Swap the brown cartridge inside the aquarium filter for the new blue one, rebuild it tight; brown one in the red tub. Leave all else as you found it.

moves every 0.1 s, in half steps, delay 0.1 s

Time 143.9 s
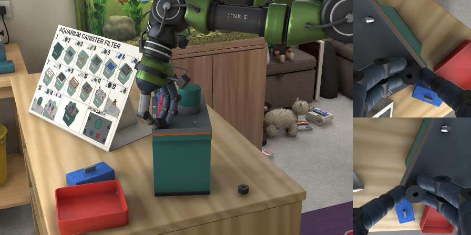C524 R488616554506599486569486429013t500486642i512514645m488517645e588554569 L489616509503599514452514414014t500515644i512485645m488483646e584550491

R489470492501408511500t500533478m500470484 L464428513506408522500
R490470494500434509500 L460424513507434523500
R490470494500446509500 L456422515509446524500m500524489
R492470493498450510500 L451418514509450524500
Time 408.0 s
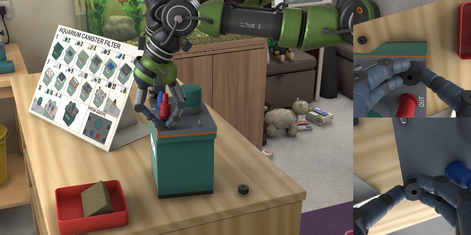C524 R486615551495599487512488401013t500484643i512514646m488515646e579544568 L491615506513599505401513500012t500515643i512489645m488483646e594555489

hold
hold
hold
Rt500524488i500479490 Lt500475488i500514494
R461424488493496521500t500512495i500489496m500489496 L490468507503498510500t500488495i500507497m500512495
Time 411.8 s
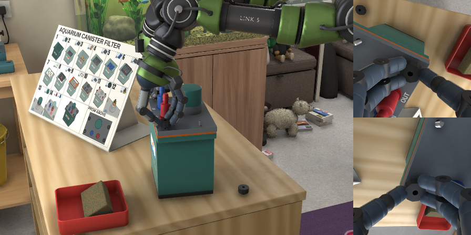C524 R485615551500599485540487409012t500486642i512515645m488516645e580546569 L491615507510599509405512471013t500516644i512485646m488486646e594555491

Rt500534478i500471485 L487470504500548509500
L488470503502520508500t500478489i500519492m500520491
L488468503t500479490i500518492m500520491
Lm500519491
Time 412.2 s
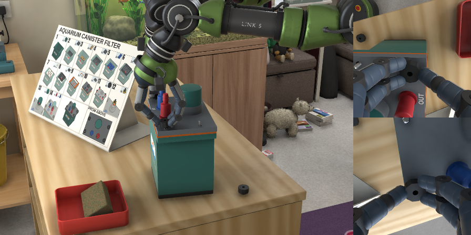C524 R486615551496599487512487402012t500486642i512515645m488516645e578543568 L491615507512599505401512500013t500515644i512485646m488486646e594555490

R454416482 Lt500480491i500518493
hold
L488470503i500517493m500519492
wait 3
R455418484t500522489i500482492m500481492 L490470503502498508500t500488495i500511496m500512495
R455418484493494523500t500504499i500497499m500496499 L489470501502492508500t500498499i500502499m500502499
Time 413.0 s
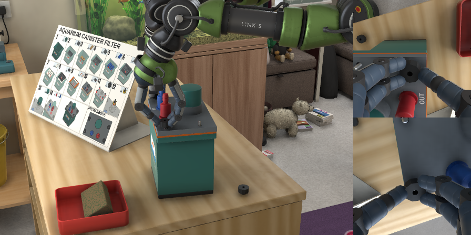C524 R486615551496599487512487402012t500486642i512515645m488516645e578543568 L491615507512599506401512500014t500516644i512484646m488485646e594555490

R457422485493482523500t500499500i500501500m500501500 L489470501502480508500t500501500i500499500m500499500
R460426486495464522500t500498500i500502500m500502500 L489472501502464508500t500502500i500498500m500498500
R463434489497434521500t500498500i500503500m500503500 L491472500501434506500t500503500i500497500m500498500
R467442491499406521500t500498500i500504500m500504500 L493472499503406505500t500507500i500494499m500493499
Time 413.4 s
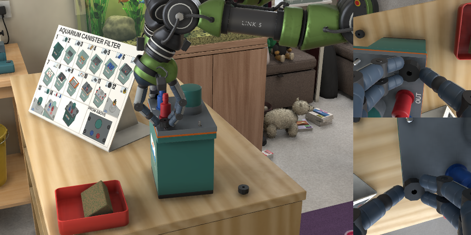C524 R485615551498599486528487405019t500482643i512518645m488518646e580545569 L491615507511599508402512484019t500518644i512481646m488482647e594555490

R472450493500386518500t500498499 L491468500503384507500t500508501i500493500m500492500
R477456493502378517500 L488464499503376510500
R482462495502374514500t500500499 L485458501503372512500t500503501m500497500
R484466494504374513500 L479452501504372513500i500499500
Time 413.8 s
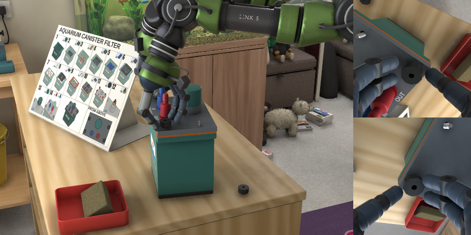C524 R484614550504599486574488434024t500480643i512521645m488521646e584549571 L492615507507599513425513435033t500525645i512475646m488475647e593554492

R484466494504374513500t500501500 L473444504505372515500
R484466494502380514500t500499501i500501500m500501500 L468438507506380517500
R482464495500412513500t500497502i500502501m500503501 L465434506505412520500
Rt500495502i500503501 L465434506503450521500
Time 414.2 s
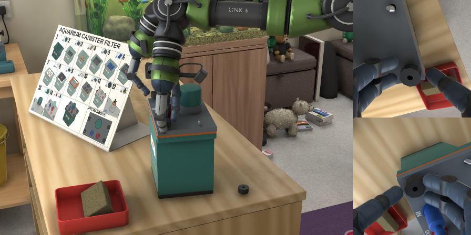C524 R484614550511599494599489501025t500480643i512522646m488522646e586552575 L492616506497599513489513401033t500526645i512475646m488475646e586548496

R485462496497480512500 L463432507
Rt500497501
R484458494t500498501m500501500
Rt500498501i500501500
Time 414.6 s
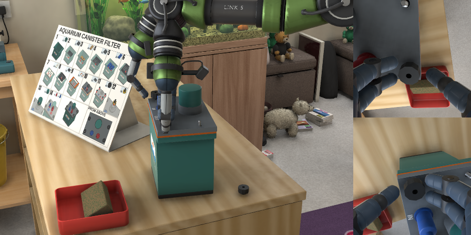C524 R485615551511599495599489510031t500475645i512524646m488524647e586553576 L492615506495599512498512401033t500526645i512475646m488475646e585547496

Rm500501500
Rt500504500i500496500m500495500 Lt500492500i500508500m500508500
R484460494497502512500i500491500m500495500 Lt500496499i500503499m500503499
R484460494497504512500t500505500i500494500 L469442508504504518500t500482493i500514496m500514496
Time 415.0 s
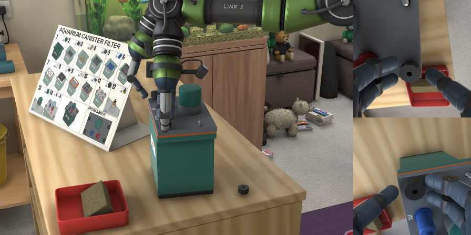C524 R484615551511599495599489509027t500477645i512521646m488521647e586553576 L492615506495599512498512401025t500521645i512479646m488479646e585546496

R484460494496510511500t500504500i500496500m500495500 L469442508504508518500t500496500i500504500m500504500
R482458495496518511500t500504500i500499500m500495500 L470444508504518518500
R482458495496530511500t500502500i500501500m500499500 L472446507502532517500t500494498i500504499m500505499
R482458495496552511500t500509497i500493498m500493498 L476454505501554515500t500476487i500518492m500518492
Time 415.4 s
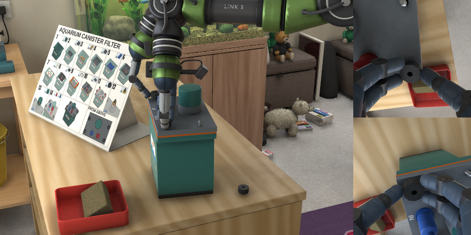C524 R485615551511599493599489501019t500481645i512518646m488518647e587553575 L492615506496599513490512401018t500517645i512483646m488482646e586547496

R483456497494580512500t500521490i500483493m500484493 L478460504500582513500t500464475i500529485m500529485
R482454495494604510500t500530482i500474488m500475488 L480464505502604513500t500466477i500527486
R482450495493616512500t500528484i500476489m500477489 L483466506501616511500t500465476i500529485m500531484
R480444494493622512500i500476490m500477490 L486468507499622512500t500466477i500530485
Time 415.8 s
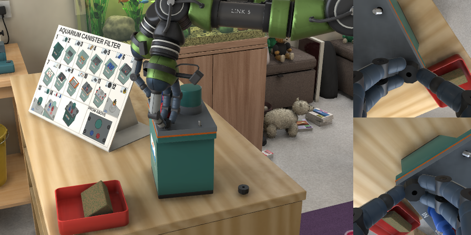C524 R485615551508599488588487454013t500485643i512515645m488515645e586552573 L491615506503599514444513418012t500514642i512484645m488483645e590552494

R476438492492624515500t500529484i500475489m500476489 L487470506499624512500
R471430490491624518500t500530483i500474488m500475488 L488470508499624512500
R463420487488624521500 L488470508498624510500
R457416485489604523500 L488470508499604512500
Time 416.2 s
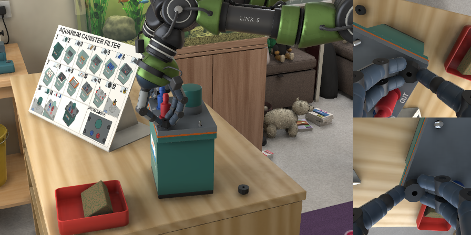C524 R486616551500599486540487409013t500485643i512515645m488515645e582547570 L491615507511599509405513471012t500514642i512485645m488484645e594555491

R455416486489568523500t500529484i500476489 L489472505501568511500
hold
L491470504
R455414486492502526500
